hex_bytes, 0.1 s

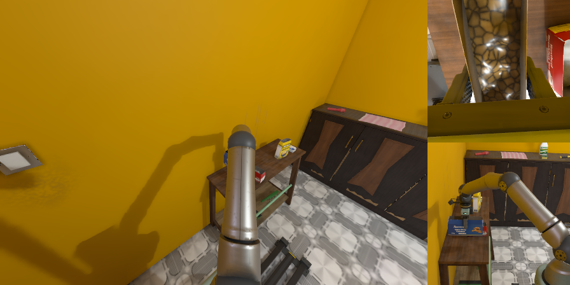R 157 648 734, 0 100 0, 80 0 60, 54. Base. Camera 1536, 0 55 83, 100 0 0

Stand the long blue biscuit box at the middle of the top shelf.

8008008008008008008FB8007D4800
